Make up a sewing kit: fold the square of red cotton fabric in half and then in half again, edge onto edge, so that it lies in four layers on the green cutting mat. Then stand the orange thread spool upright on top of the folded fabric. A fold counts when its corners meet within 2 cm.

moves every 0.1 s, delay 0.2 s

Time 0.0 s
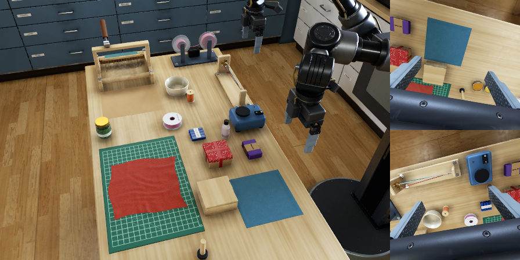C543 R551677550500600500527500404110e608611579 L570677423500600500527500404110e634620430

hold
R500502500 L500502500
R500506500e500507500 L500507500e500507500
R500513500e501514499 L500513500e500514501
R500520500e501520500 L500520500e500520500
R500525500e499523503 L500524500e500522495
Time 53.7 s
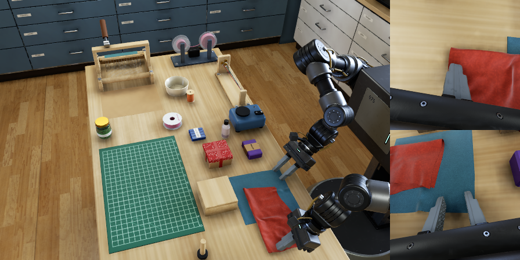C543 R572752451434569471460500591033e602672520 L562752380447585494490500599000e658683367

L521501488500487501500
L523501491500486501500
L523501495500485500500e509493498
L524501502499484500500e504490503
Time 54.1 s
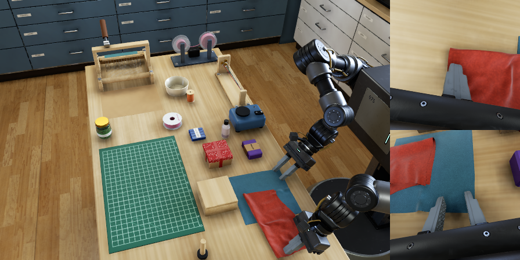C543 R572752451434569471460500591033e601672520 L570752376447584486475500597000e663682364

L525501507499483501500e500489506
L526501511499482502500e496488509
L526501512499482501500
L524501513499483501500
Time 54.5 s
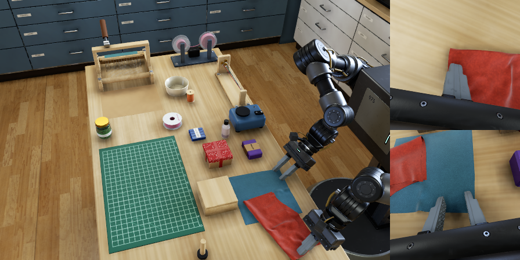C543 R572752451434569471460500591033e601672520 L580752378450583474453500588000e664678366

L522501512499484501500
L517501509499488500500e489486517
L511501506499492500500e492487515
L505501503e495492509
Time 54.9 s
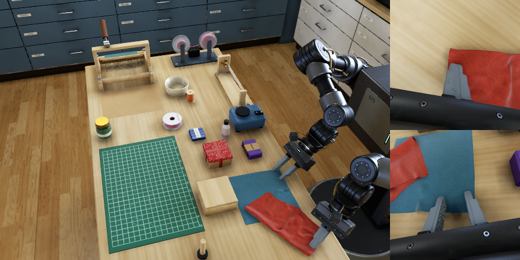C543 R572752451434569471460500591033e602672520 L590752383456581461434499575000e660672372

L502501502500498499500
hold
hold
hold
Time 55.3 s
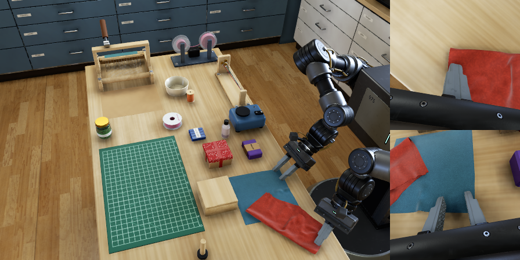C543 R572752451434569471460500592033e601672520 L592752384458581458430500571000e658670374

R501492500 L500491500
R502481499 L500481500
R502474494500498501500e509484505 L502474499500502501500
R503474485499494502500e509486502 L505472497499503502500e520485499
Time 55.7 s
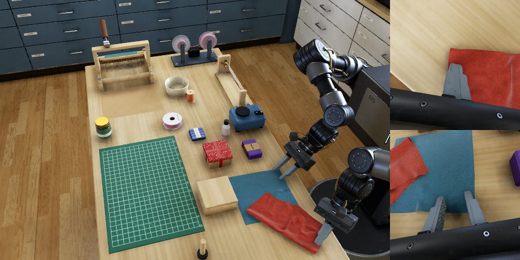C543 R573750451434569471460500591033e602670521 L592750384459581458430500571000e660668374

R504478465499487503500 L507473490498506503500e528488493
R504481448498482504500 L508474484496509504500e535496484
R504486440496480505500 L510476479496512505500e542506476
R504491439495479505500 L511476476496513505500
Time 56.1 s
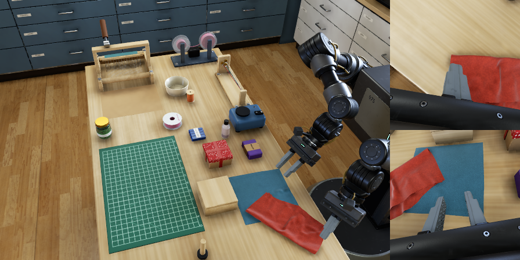C543 R574739438437566459445500584033e605667520 L595737380452578460436500577000e671664371

R501499442495481505500 L512474471497513505500
R498505446495483505500 L512472468497513505500
R498509454496487504500 L511475469498512505500
R498508466496490503500 L509482475498510504500
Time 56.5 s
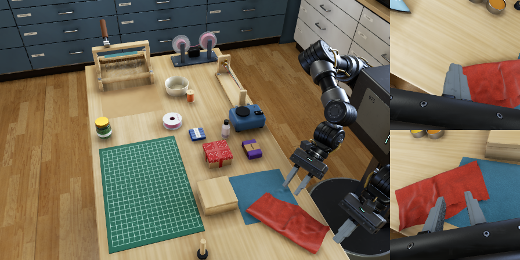C543 R575738414447559440425500566033e605675513 L600726369439572467452500587000e692672359

R498505482 L505489486
hold
hold
L500500500500500500500
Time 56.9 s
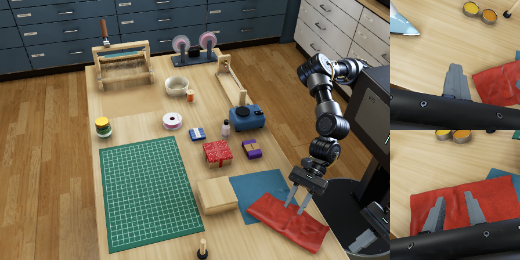C543 R574740404451556434420500560033e604680509 L602721362434569471460500592000e701679355

hold
hold
R499506497500500500496 L500500501
R497511494500501500500
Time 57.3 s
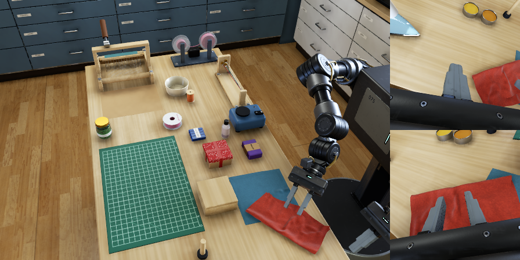C543 R574740405451556433420500560033e604680510 L602722362434569471460500592000e701680355

R496517490
R495519490500501500500
R497518493e497520492
R498516497e495518496
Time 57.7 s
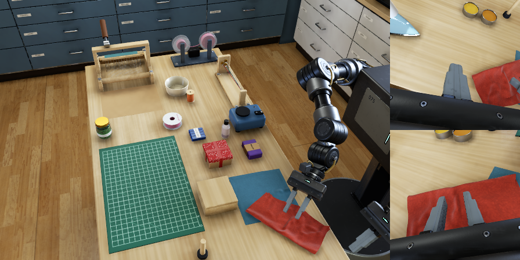C543 R573745402450556434420500560029e605686506 L602722362434569471460500592000e701679355

R499513499
R500509499
R500505500
hold
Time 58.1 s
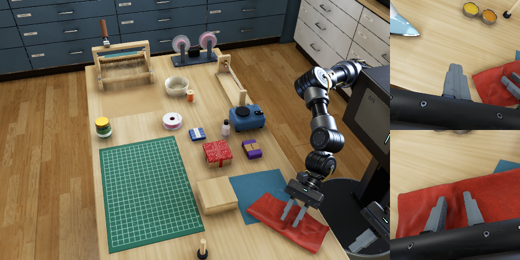C543 R572752400450556434420500561029e603691505 L602722362434569471460500592000e701680355

hold
R500503500501500500497
R501503500501500500508
hold
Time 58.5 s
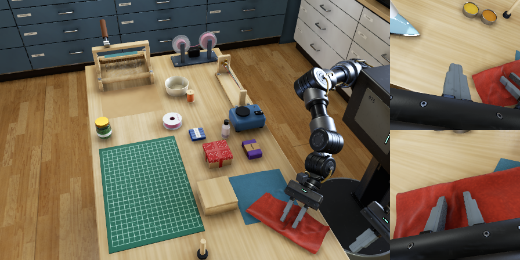C543 R572752400449555434421500561029e603691505 L602721362434569471460500592000e701680355

R500503500501500499497
hold
hold
hold
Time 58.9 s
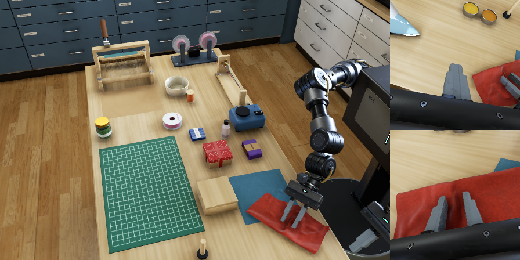C543 R572752400449556434421500561023e603691504 L602721362434569471460500592000e701680355

R500503500500500500497
hold
R500503501501500499497
hold
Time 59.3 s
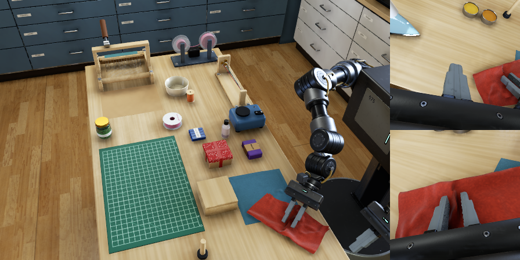C543 R572752400449555434421500561021e603692505 L602721362434569471460500592000e701680355

R500503500501500500497
hold
R500503500501500500497
hold
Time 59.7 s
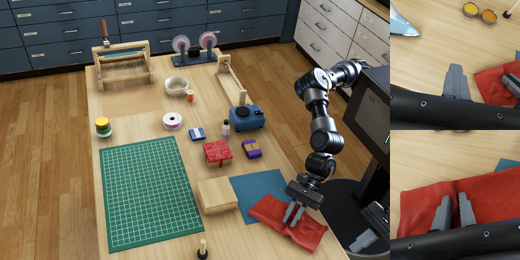C543 R572752400449555434421500561012e603692504 L602721362434569471460500592000e701680355

R500503501501500499497
hold
R500503500500500499497
hold
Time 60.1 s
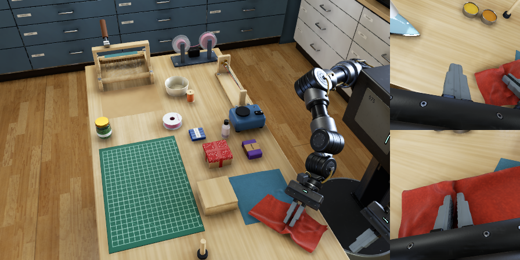C543 R572752400449555434421500561009e603691504 L602722362434569471460500592000e701680355

R499503501501500500500
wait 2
R500497500501500499508
R500491500
R500486500
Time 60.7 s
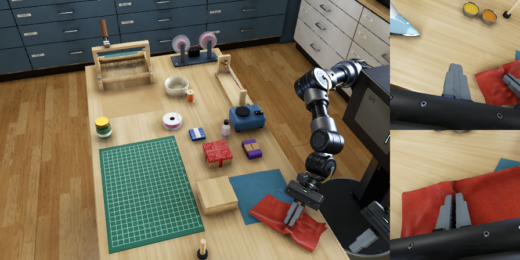C543 R572752400449555434421500561005e603691504 L602721362434569471460500592000e701680355

R500485501
R500491501
hold
R500500500
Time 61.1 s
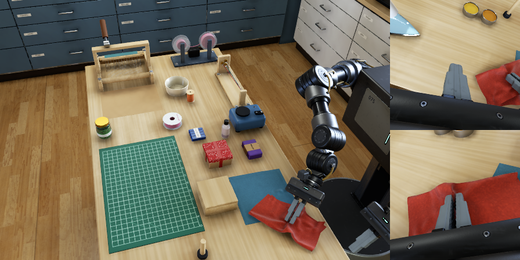C543 R572747400450556434421500561006e604688505 L602722362434569471460500592000e701680355

hold
hold
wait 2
R500490500500500500504
R500479500
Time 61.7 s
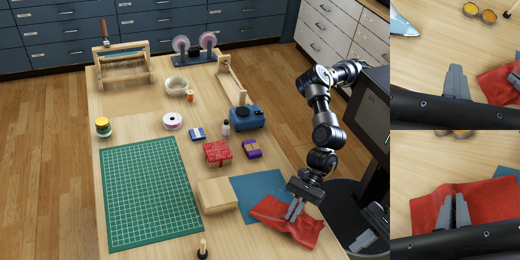C543 R572746400450556434421500561006e604688505 L602722362434569471460500592000e701680355

R500474500
R500476501
R500485500500500500504
R500494500
